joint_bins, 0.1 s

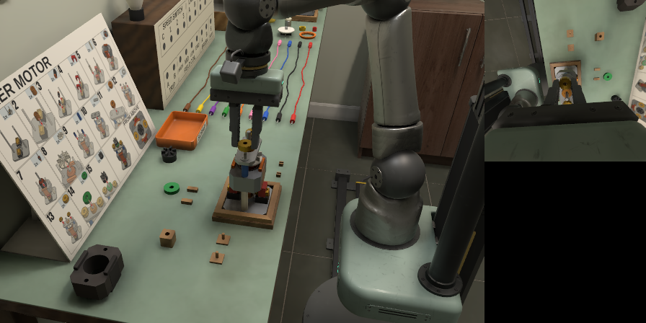R joints -119 -20 -64 96 -14 87 -35, 340 229 173, 0 12 -99, 100 0 0, 23. Torso joints 250. Camera 210 873 597, 17 -80 -58, -98 -20 0

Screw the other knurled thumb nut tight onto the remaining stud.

130 128 130 130 127 126 129 39 128
